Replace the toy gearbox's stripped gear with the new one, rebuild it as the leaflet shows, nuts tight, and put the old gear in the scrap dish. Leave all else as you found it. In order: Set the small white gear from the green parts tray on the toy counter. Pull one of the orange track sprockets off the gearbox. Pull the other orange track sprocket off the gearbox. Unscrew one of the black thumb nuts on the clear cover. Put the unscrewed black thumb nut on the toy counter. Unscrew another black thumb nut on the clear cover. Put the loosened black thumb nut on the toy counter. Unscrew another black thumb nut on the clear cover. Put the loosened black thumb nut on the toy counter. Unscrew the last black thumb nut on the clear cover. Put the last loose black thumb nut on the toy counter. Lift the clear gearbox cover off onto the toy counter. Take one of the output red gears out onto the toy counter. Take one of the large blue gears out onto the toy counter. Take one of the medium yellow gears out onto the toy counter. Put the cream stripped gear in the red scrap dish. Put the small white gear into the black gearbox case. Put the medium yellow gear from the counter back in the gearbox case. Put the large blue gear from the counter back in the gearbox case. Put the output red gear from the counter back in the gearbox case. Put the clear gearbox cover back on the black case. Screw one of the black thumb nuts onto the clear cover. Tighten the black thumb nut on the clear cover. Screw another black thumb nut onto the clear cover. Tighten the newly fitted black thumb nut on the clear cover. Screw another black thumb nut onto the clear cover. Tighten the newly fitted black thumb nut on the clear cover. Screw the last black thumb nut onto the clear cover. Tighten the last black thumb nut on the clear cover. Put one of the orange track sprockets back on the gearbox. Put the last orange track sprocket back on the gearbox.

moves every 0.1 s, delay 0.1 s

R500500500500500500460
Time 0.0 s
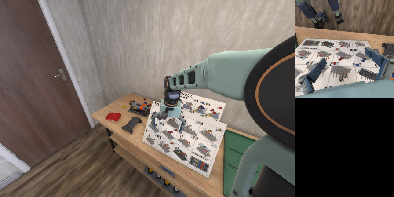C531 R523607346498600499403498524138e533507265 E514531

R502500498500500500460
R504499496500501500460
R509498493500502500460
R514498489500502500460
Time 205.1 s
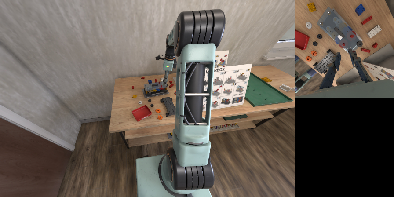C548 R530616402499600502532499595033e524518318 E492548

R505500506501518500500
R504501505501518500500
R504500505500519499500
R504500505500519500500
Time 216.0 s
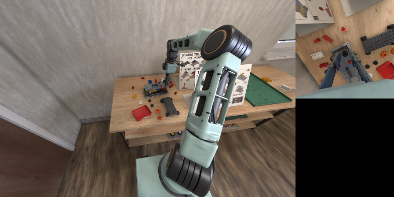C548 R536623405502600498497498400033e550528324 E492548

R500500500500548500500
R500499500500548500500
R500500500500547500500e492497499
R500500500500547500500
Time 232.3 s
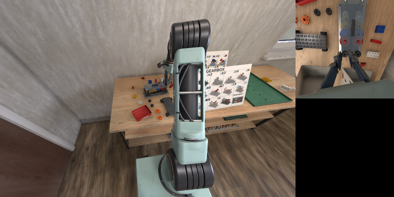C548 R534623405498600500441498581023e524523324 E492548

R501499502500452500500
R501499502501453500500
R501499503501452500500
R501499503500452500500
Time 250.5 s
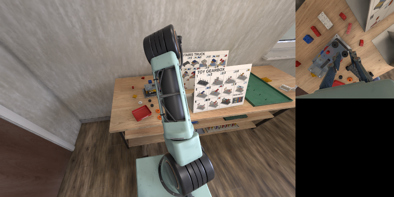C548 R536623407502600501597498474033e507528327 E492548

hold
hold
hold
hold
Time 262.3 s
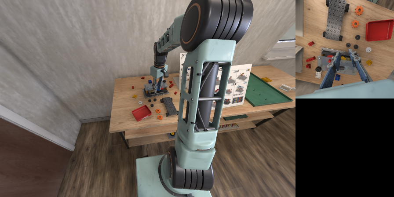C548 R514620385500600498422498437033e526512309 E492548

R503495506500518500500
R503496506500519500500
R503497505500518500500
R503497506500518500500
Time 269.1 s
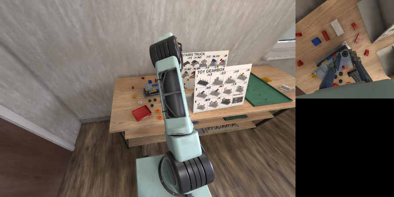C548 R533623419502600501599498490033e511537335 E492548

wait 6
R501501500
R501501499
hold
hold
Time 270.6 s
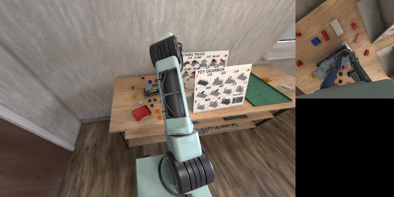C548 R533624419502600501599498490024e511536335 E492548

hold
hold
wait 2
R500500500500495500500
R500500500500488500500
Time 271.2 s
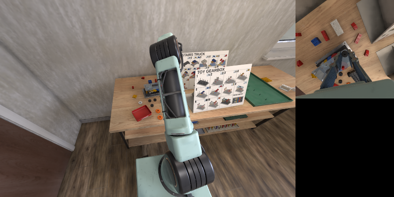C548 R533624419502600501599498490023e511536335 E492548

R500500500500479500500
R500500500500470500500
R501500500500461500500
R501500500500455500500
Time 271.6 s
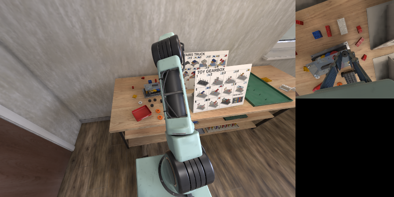C548 R533624419501600502598498521023e513536334 E492548

R501500500500452500500
R501500500500451500500
R501500500500450500500
R502500501500449500500
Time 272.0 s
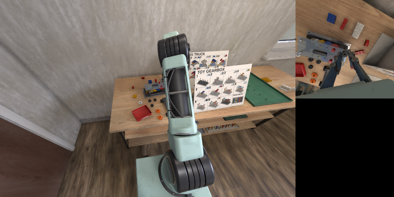C548 R532624419500600502560498580023e517534334 E492548

R502500501500450500500
R502500501500451500500
R502500501500451500500
R502500501500450500500
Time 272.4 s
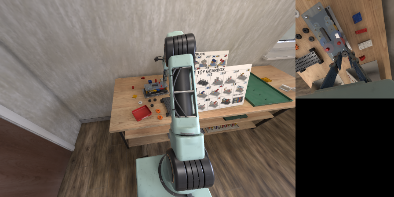C548 R531624418498600501488498599023e522533334 E492548

R501500501500451500500
R501500501500450500500
R502500502500450500500
R502500502500450500500
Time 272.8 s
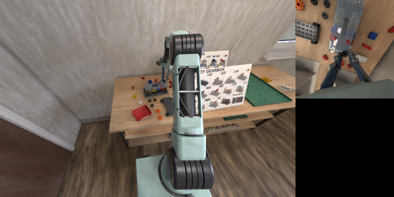C548 R531623417498600500423498563023e526533333 E492548

R501500502500450500500
R501500502500451500500
R501500502500451500500
R501500502501450500500
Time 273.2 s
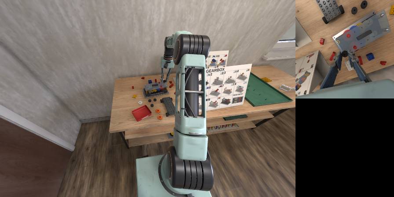C548 R532623417499600498400498492023e531533333 E492548

R501500502501450501500
R500500502500451501500
R500500502500451500500
R500500501500450500500e514503500
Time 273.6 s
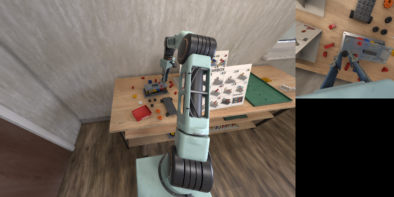C548 R533623417500600497433498426023e535534333 E492548

R500500501500451501500
R500500501500451501500
R500500501500451501500
R500500501500450500500
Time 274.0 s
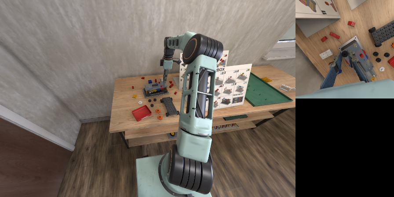C548 R533623417502600498503498400023e541535333 E492548

R500500500500450500500
R500500500500451500500
R500500500500451500500
R500500500500452500500
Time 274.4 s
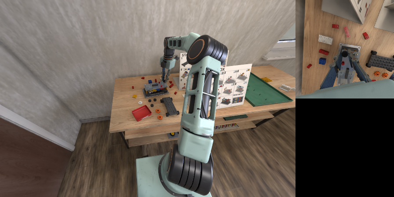C548 R533623418503600500571498430023e545536333 E492548

R500500500500458500500
R500500500500466500500
R501500500500475500500
R501500500500485500500
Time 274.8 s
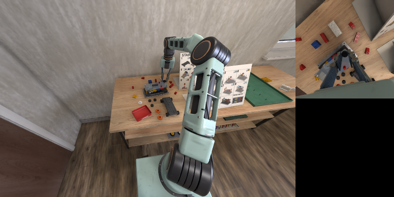C548 R533623419502600502599498486023e549537333 E492548

R501500500499493500500
hold
R501500500500500500500
hold
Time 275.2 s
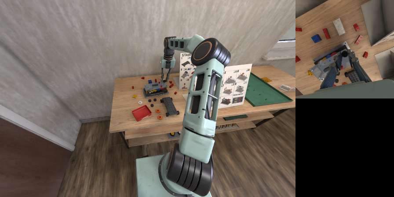C548 R533623419502600501600498500023e549538333 E492548

hold
R501500500500500500515
R501500500500500500510
hold
hold
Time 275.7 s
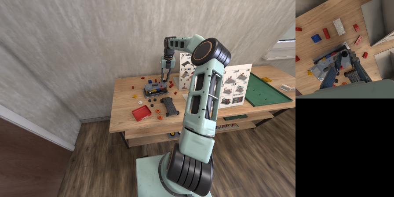C548 R533623419502600502600498501034e550538333 E492548

hold
hold
R499500500500506500500
R500500500500512500500
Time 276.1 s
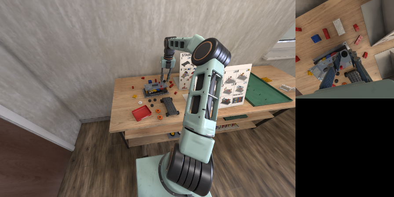C548 R533623419502600502600498500033e550538333 E492548

R500500500500521500500
R500500500500530500500
R500500500500539500500
R500500500500546500500
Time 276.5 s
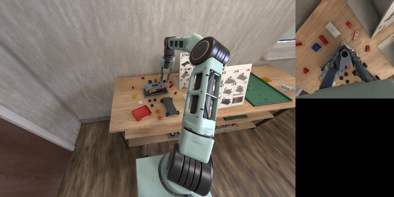C548 R533623419502600501593498462033e548537333 E492548

R500499500500549500500
R500500500500550500500
R501500500500549500500
R500500500500550500500
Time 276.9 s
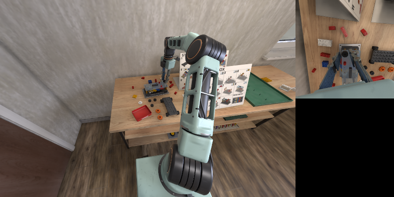C548 R534623418502600499542498409033e543535333 E492548

R500500500500549499500
R499501500500549500500
R500500500500550500500
R501499500500550500500
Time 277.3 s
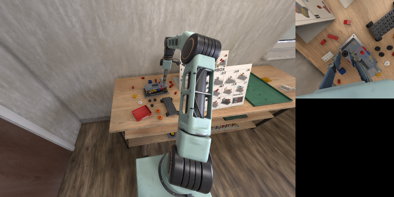C548 R533624417501600498468498405033e538534333 E492548

R499500500500550500500
R500500500500549500500e493500501
R500500500500549500500
R500500500500550500500
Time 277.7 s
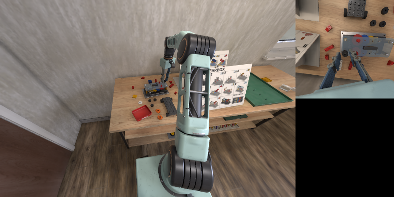C548 R532623417499600498411498454033e534533333 E492548

R500500500500550500500
R500500500500549500500
R500500500500550500500
R500500500500550500500
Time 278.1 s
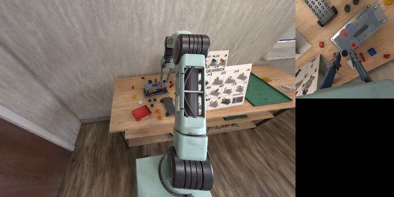C548 R531623417498600499404498528033e530533333 E492548

R500500500500550500500
R500500500500550500500
R500500500500549500500
R500500500500550500500
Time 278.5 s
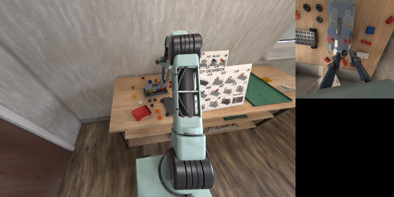C548 R531623418498600501451498587033e525533333 E492548

R500501500500549500500
R500501500500550500500
R500500499500550500500
R500499499500550500500
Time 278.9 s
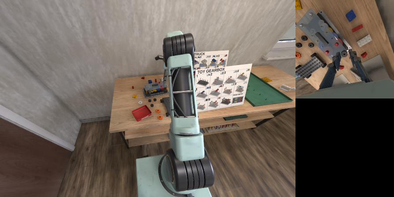C548 R531623419499600502525498597033e520534334 E492548

R500500500500550500500
R500501501500550500500
R500501501500548500500
R500500500500547500500
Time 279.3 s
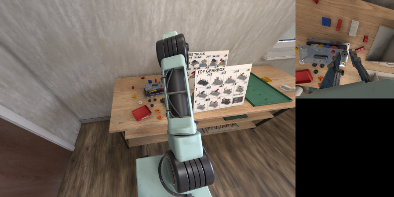C548 R532623419500600502585498552033e516535334 E492548

R500499499500542500500
R501499499500535500500
R500500500500524500500
R500501500500515500500
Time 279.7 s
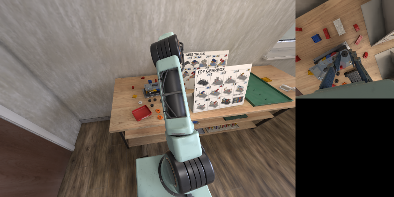C548 R533623419501600502600499496033e512536334 E492548

R500500500500507499500
hold
hold
hold
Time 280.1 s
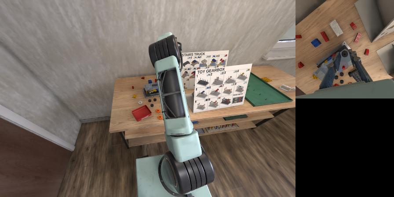C548 R533623419502600502599498486033e511536334 E492548

R500500500500500500477
hold
hold
hold
hold
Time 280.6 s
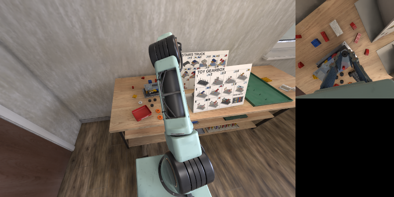C548 R533623419502600502599498486024e511536334 E492548

hold
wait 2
R501500500500495500500
R501500500500489500500
R501500500500481500500
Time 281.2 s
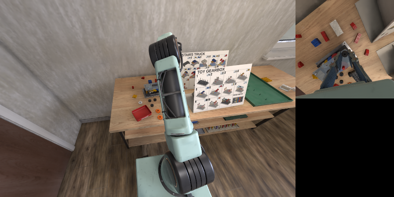C548 R533623419502600502599498489023e511536334 E492548

R501500500500473500500
R501500500499464500500
R501500500499457500500
R501500500500454500500
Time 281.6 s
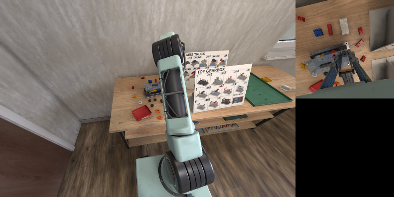C548 R532623419501600502596498529023e514535334 E492548

R501500500500453500500
R501500500500452500500
R501500500500452500500
R502500500500452500500
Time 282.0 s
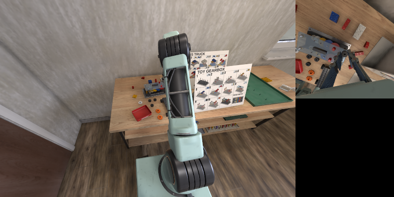C548 R532623419500600502553498585023e518534334 E492548

R502500500500453501500
R501500501500453500500
R501500501500452500500
R501500501500452500500
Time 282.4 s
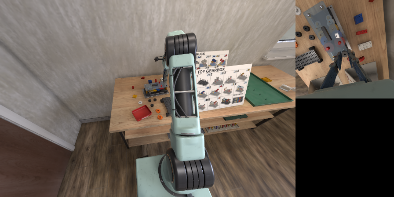C548 R531623418498600502483498599023e522533333 E492548

R501500501500453500500
R501500501500453500500
R501500501500452500500
R500500501500452500500
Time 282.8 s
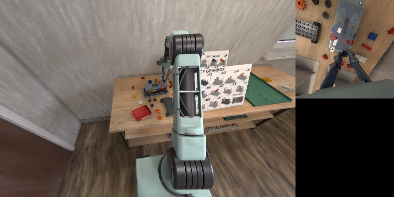C548 R531623417497600500422498562023e527533333 E492548

R500500502500452500500
R500500502500453500500
R500500502500452500500
R500500502501452500500
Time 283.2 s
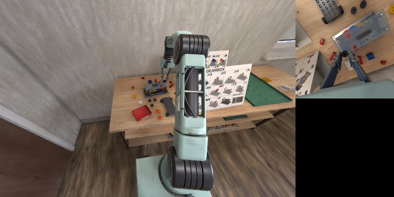C548 R532623417498600498400498494023e531533333 E492548

R500500502501452500500e514500500
R500500501500453500500
R500500501500453501500
R499500501500452501500
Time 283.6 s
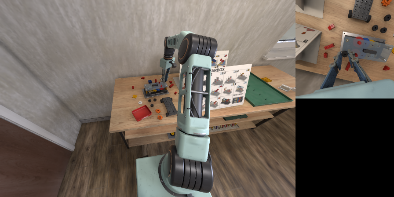C548 R532623416501600497430498429023e536533333 E492548

R499500501500453501500
R499500501500453500500
R499500501500452500500
R499500501500452501500
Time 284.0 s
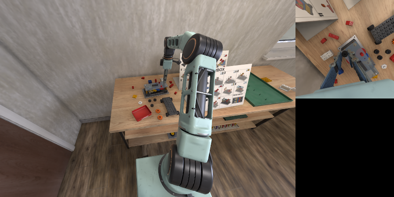C548 R533623417502600498495498400023e540534333 E492548

R499500501500452501500
R500500500500452500500
R500500500500452500500
R500499500500454500500
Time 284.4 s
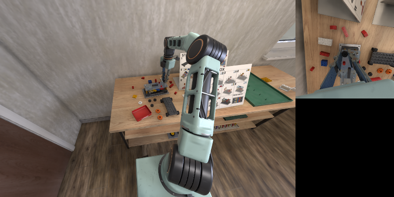C548 R533623418503600500563498422023e544536333 E492548

R499499500500455500500
R500499500500460500500
R500499500500469500500
R501499500500478500500
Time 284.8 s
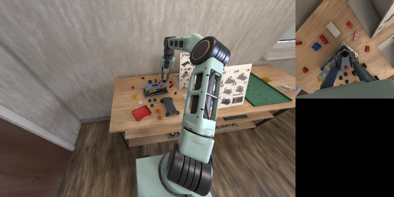C548 R533623419502600502598498478023e548537333 E492548

R501499501500486500500
R501499501500493500500
hold
hold
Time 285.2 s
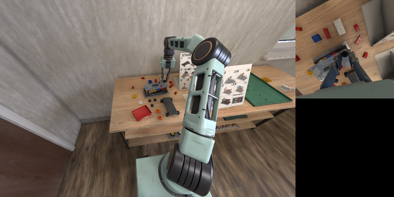C548 R533623419502600502600498502023e549538333 E492548

hold
hold
R501499500500501501515
R501499500500501501510
R500500500
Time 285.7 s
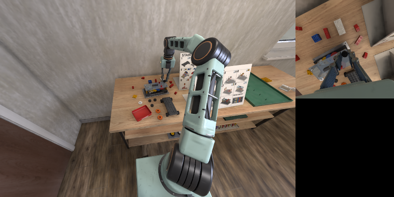C548 R533623419502600502600498502029e550538333 E492548

R499501500500500500500
hold
hold
R500500500500505500500
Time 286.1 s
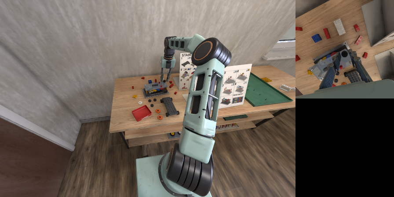C548 R533623419502600502600498502033e550538333 E492548

R500500500500511500500
R500500500500519500500
R500500500500527500500
R500500500500536500500
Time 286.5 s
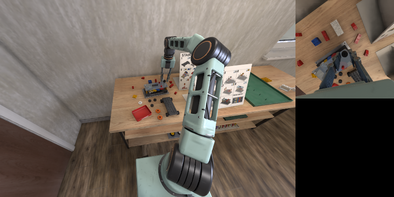C548 R533623419502600502599498485033e549538333 E492548

R500499500500543500500
R499499500500545500500
R500500500500547500500
R500500500500547500500
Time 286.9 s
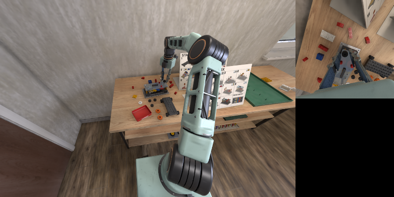C548 R533623418502600500572499430033e545536333 E492548

R500500500500548500500
R499500500500548500500
R499501500499547500500e493500501
R500500500499547500500
